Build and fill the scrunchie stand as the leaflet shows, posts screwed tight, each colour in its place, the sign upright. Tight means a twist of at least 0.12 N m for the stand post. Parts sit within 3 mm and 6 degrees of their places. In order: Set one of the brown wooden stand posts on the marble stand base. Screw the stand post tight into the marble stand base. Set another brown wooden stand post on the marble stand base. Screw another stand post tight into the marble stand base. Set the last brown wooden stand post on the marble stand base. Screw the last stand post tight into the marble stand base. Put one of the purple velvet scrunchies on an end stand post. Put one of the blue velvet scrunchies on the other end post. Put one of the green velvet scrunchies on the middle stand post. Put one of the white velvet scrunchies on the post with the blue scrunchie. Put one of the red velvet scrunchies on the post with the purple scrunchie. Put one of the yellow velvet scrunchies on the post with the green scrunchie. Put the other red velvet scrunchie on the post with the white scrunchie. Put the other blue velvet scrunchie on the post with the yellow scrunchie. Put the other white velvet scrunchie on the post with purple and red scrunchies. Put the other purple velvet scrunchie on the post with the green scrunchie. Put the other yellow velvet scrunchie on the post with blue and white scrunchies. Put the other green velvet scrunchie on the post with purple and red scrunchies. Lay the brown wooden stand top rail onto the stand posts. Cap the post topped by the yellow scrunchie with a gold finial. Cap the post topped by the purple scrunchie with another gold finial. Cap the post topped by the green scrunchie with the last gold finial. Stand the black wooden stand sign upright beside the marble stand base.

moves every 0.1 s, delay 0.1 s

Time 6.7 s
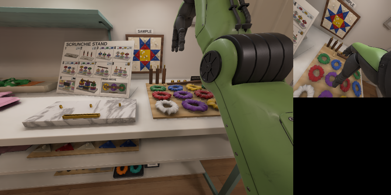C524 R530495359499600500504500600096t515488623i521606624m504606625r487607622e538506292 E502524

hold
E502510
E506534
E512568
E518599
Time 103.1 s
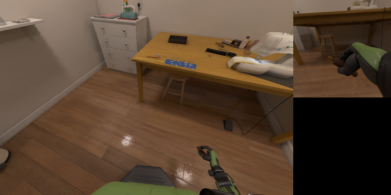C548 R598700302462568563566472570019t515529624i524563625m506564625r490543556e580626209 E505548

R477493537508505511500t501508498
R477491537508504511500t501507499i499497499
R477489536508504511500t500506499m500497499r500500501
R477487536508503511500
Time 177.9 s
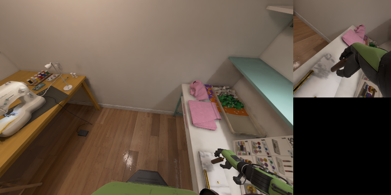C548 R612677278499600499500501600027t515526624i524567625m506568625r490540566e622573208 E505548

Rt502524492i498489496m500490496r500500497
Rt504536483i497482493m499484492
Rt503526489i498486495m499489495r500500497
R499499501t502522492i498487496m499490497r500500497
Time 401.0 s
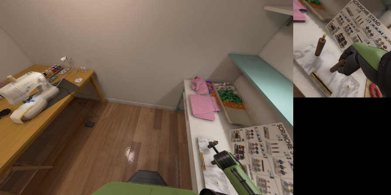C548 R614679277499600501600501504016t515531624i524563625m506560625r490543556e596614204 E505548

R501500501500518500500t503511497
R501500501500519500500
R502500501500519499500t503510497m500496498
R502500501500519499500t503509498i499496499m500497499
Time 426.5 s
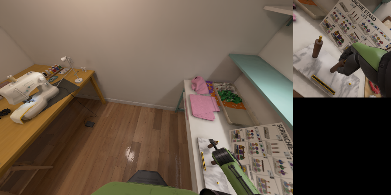C548 R614679277499600501600501491017t515530624i524562625m506561624r490543556e594616205 E505548

R501500500500519499500t502513496i499495498
R501500499500519499500t502511497i499496499m500497499
R501500499500518499500t502509498i499497499m500498499
R501500500499518499500
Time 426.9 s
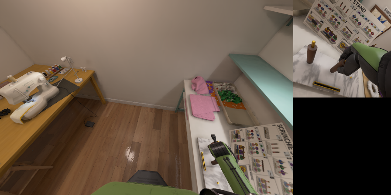C548 R614679277501600501593500464017t515530624i524562625m506561625r490543556e591621211 E505548

R501500500499514499500t502509498m500499499
R502500499500510499500t502508498i499497499
R502500499500505499500
Rt502509498
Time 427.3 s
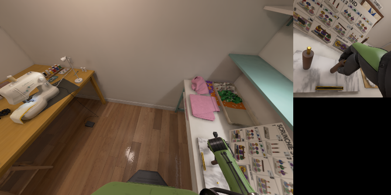C548 R614679277502600500587498450018t514529624i523562625m506561624r490543556e589623215 E505548

Rt502512497
Rt503513497i499496499m500498500
Rt502510497i500497499
Rt501503500i500499500m500499500
Rt500499500i500501500m500501500
Rt500498500i500503500m500503500
Rt500497500i500504500m500504500
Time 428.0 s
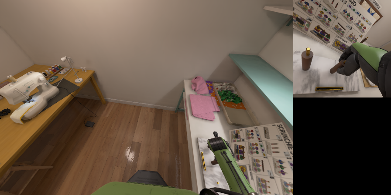C548 R614679277502600500586498450021t514526625i523563625m506561625r490543556e589623216 E505548

R500500500t500496500i500505500m500505500
Rt501492499i500508500m500510500r500498504
Rt501494499i500507500r500499505
Rt501497500m500507501r500500507
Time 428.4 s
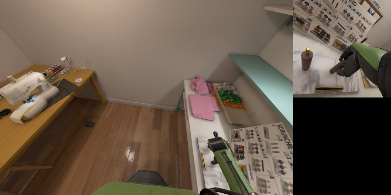C548 R614679277502600500587498450036t515520624i523571625m506571625r490541559e589623216 E505548

Ri500503500r500499506
Rr500499505
R500500500500496500500
R500500500500492501500m501500500
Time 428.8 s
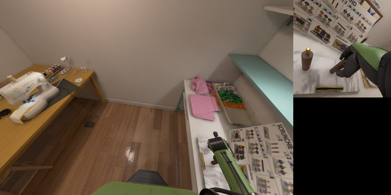C548 R614679277502600500588498452039t515519625i524574625m506573625r490540565e589622215 E505548

R500500500500487501500r500500501
R500500500501483501500
R500500500501480501500
R500500500500480501500
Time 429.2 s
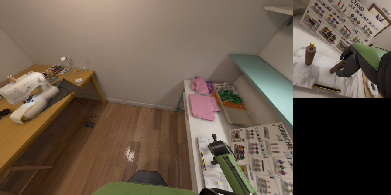C548 R614679277500600501596500474039t515519625i524574625m507573625r490540566e592619209 E505548

R500500500500480500500
R499500500500480500500
R499500500500480500500
R498500500500480500500
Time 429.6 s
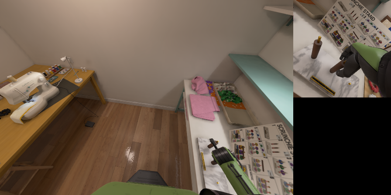C548 R614679277500600501600500503039t515519625i524574625m507573625r490540566e596613203 E505548

R499500500500480500500
R500500500501480500500
R500500500501480500500
R499500500500480500500
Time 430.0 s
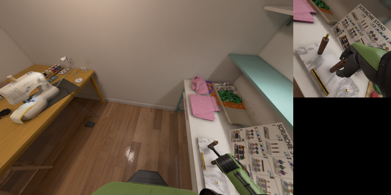C548 R614679277500600501595500532039t515519625i524574625m507573625r490540566e601606198 E505548

R499500500500480500500
R500499500500481500500
R500500500500481500500
R500500500500480500500
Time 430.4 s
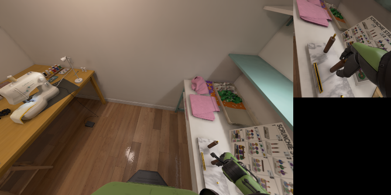C548 R613679277500600501581499558039t515519625i524574625m507573625r490540566e607597197 E505548

R500500500500480501500
R500500500500480501500
R500500500500480501500
R500500500499480500500
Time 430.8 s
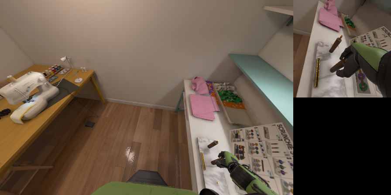C548 R613679277499600501560500580039t515519625i524574625m507573625r490540566e614587198 E505548

R500500500499480500500
R500500500500480500500
R500500500500481501500
R500500500500481501500
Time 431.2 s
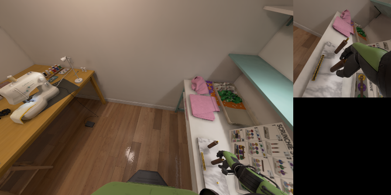C548 R613679277499600499535501594039t515519625i524574625m507573625r490540566e618580202 E505548

R500500500501480500500
R500500500501481500500
R500500499501485500500
R500499500501489500500
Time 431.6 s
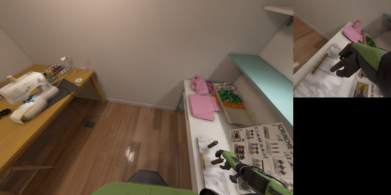C548 R613679277499600500509500600039t515519625i524574625m507573625r490540566e620576205 E505548

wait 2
R500500500500500500500
hold
Rt500505500i500497501m500495500
Rt500513500i500489501m500488500
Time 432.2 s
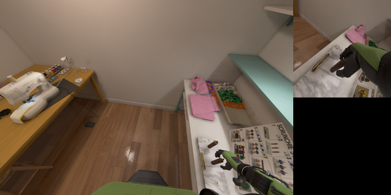C548 R613679277499600501504499600038t515520625i524574625m507573625r490540566e621575205 E505548

Ri500489500m500488500
Rt500511500i500487500
R499500500t501510497i499494498m499495498r500500499
Rt503525490i498487495m499488494r500500497
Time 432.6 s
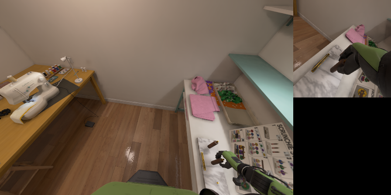C548 R613679277499600501504499600018t515531625i524564627m507563626r490540566e621575205 E505548

Rt505538480i497481491m499482490
Rt505535482i497482492m499483491r500500497
Rt505536481i497480492m499482491r500500497
Rm498482490
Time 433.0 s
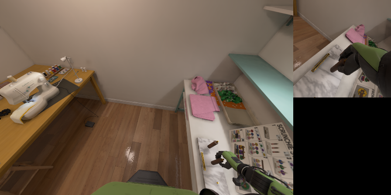C548 R613679277499600501504499600015t515533624i524564625m506562625r490540562e620576205 E505548

Rr500500497
Rt505534483m499483491r500500497
R499499501499503500500t505532484m501486493
R499498501498506500500i496481492r500501497
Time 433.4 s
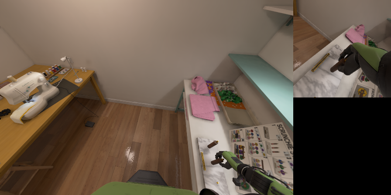C548 R613679277499600501506499600014t515534623i526564625m505560624r490540559e620576205 E505548

R498498501498510500500t504531485i495481493
R498499501499513500500
R498498501499515500500t504530486i495482493m500487494r500501499
R498498501499515501500
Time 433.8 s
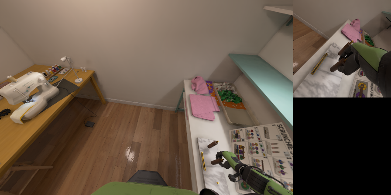C548 R613679277499600499523501597014t515533623i524564625m506561624r490542557e619578204 E505548

R498499502500515501500r500502499
R498498502500515500500m500488494
R498498501500516500500
R498499501501516500500t505532485
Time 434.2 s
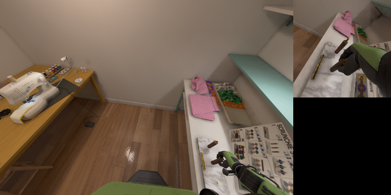C548 R613679277499600500544501590014t514533623i523564625m506560624r490544556e616582201 E505548

R498498502501515500500
R498498502501514500500
R499499502501512500500t507533484i498481493m500487494
R499498502500508500500
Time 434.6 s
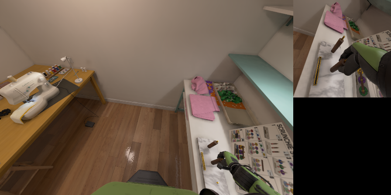C548 R613679278499600501561500579014t513533623i524563625m506560624r490544556e613588198 E505548

R499498502500504500500
hold
Rt508532485i496483493
hold
R498498502500500500500
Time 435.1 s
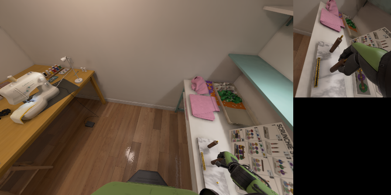C548 R613679277500600501564500577014t513533623i525563625m507561624r490544556e612589198 E505548

R498499502500503500500t508531486m499488495
R498499502501506500500
R498499501501511500500
R499499502501514500500
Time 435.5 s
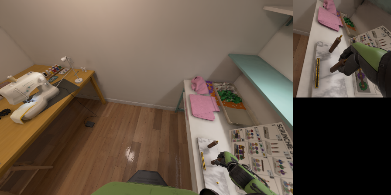C548 R613679277500600501571500570014t513532623i524563625m506560624r490544556e610592197 E505548

R499499502500516500500t509531486
R498499502500516500500
R499499502500513500500
R499499502501509500500
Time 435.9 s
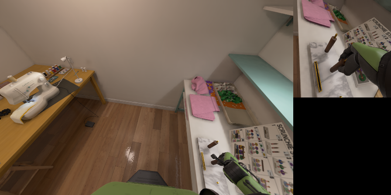C548 R613679277500600501585500553014t513532623i524563625m506560624r490544556e605599197 E505548

hold
hold
R499499502500503500500t510531486m499489495
R499498502500507500500
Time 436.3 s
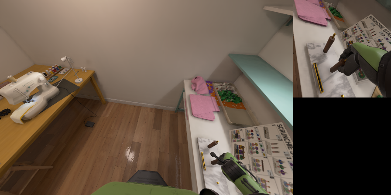C548 R613679277500600501587500549014t514532624i524563625m506560624r490544556e604601197 E505548

R499499502500511500500
R499499503500514500500
R499499503500516500500
R500499503501516500500
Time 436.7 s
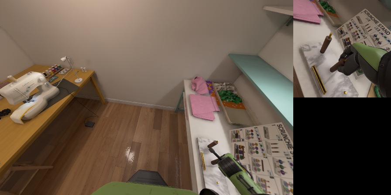C548 R613679277500600500595500531014t515532624i524563625m505559624r490544556e600607199 E505548

R500499503501513500500
R500499503500509500500
R500499503500505500500
hold
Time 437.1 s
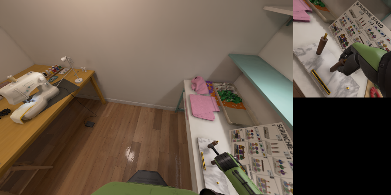C548 R613679277499600500598501517014t516532624i524563625m505559624r490544556e598610201 E505548

hold
R500499503501503500500
R500498503501506500500
R500498503500511500500
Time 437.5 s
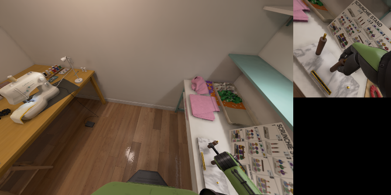C548 R613679277499600501599501513014t516532624i524563625m505559624r490544556e597611201 E505548

R500499503500514500500
R500499503500516500500t506532485m500492496
R501499503500516500500
R501499503500513500500
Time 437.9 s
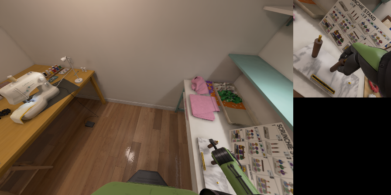C548 R614679277499600501600501491014t515532624i524563625m505559624r490544556e594616206 E505548

R501499503500509500500
R501499503501505500500
hold
hold
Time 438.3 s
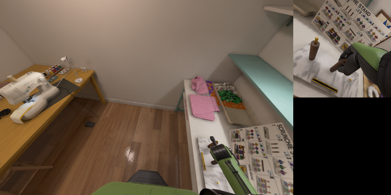C548 R614679277499600501598501482014t515532624i524563625m505559624r490544556e593618207 E505548

R501499503500503500500
R501499503500506500500
R501499503500510499500
R501498503500513499500
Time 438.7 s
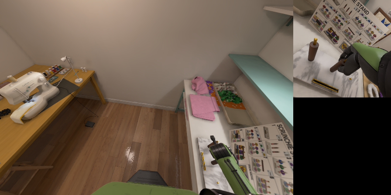C548 R613679277500600501597501474014t515532624i524563625m505559624r490544556e592619210 E505548

R501498503500514499500
R501498502500514499500
R502498502500512499500i496481493
R502498502500508499500
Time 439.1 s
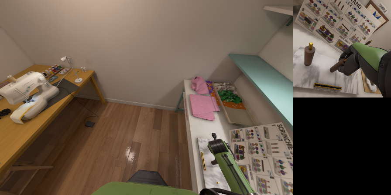C548 R613679277501600500590499456014t514532624i524563625m505559624r490544556e589622214 E505548

R502498502501504499500
hold
hold
Rt506525490i499486495m500493497
Rt502509498i500495499m500498499
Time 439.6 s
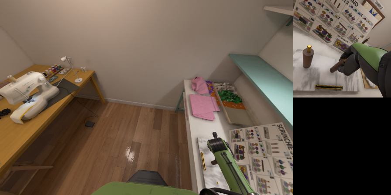C548 R614679277501600501588499453015t514532624i523564625m505559624r490544556e589622215 E505548

Rt500499500i500501500m500501500
R502499501t500498500i499502500m500502500
Rt501498499i499504500m500504500
R500499501t501497499i500505500m500504500
Rt501490500i501510500m500512501r500498504
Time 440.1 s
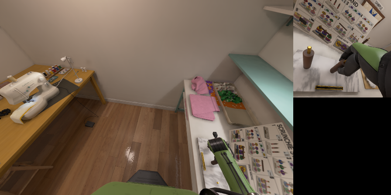C548 R614679278502600501588499453023t514528624i522567625m505563624r490544556e589622215 E505548

R500500500t501490501i501506500m501511501r500497506
Rt501493501r500498507
R500500500t500499500r500499506
Rt500501500i501500500r500499505
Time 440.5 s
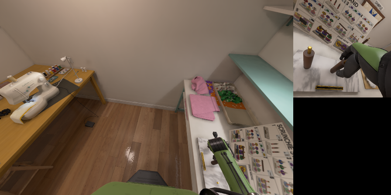C548 R614679278502600501588499453040t515519624i523574625m506574625r490541563e589622215 E505548

R500500500500497500500
R500500500500492501500
R500500500500487501500
R500500500500483501500
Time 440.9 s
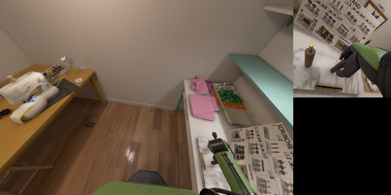C548 R614679278501600501593500463039t515520624i524574625m506574625r490540566e590621212 E505548

R500500500500481501500
R500500500500480501500
R500500499500480500500
R499500499500480500500
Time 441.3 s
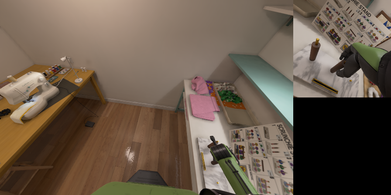C548 R614679278499600501600501491039t515520624i524574625m506574625r490540566e594616206 E505548

R499500500501480500500
R499500500501480500500
R500500500500481499500
R500499500500481499500
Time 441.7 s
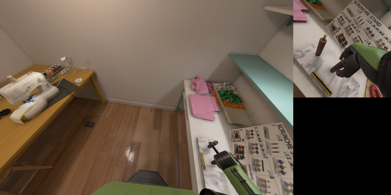C548 R614679278500600501598500520039t515520624i524574625m506574625r490540566e599610201 E505548

R499500500500481500500
R499500500500480500500
R500500500501480500500
R500500500501481500500
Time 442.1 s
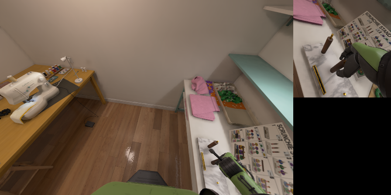C548 R613679278500600501588499548039t515520624i524574625m506574625r490540566e604601197 E505548

R500500500500481500500
R499500500500480500500
R499500500500480500500
R500500500500481500500
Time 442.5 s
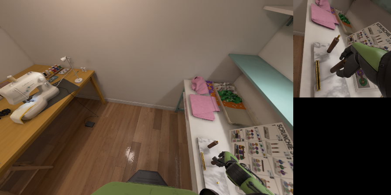C548 R613679278500600501571499571039t515520624i524574625m506574625r490540566e610592197 E505548

R500500500500481501500
R500500500500481501500
R500500500499480500500
R500500500499480500500
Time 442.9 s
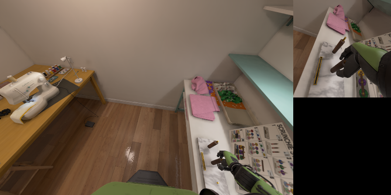C548 R613679278499600500547500588039t515520624i524574625m506574625r490540566e616584200 E505548

R500500500500481500500
R500500500500481500500
R500500500501480500500
R500500500501481500500
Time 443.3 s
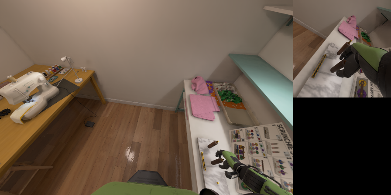C548 R613679277499600500520500598039t515520624i524574625m506574625r490540566e619578203 E505548

R500499499501485500500
R499499500501490500500
R500500500501495500500
R500500500
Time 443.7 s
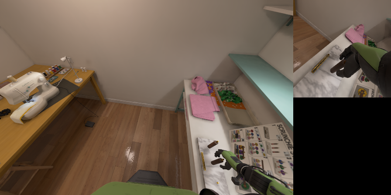C548 R613679277500600501504499600039t515520624i524574625m506574625r490540566e620576205 E505548

hold
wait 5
Rt500508500i500492500m500492500
Rt500512500i500488500m500488500
Rt500512500i500488500m500488500
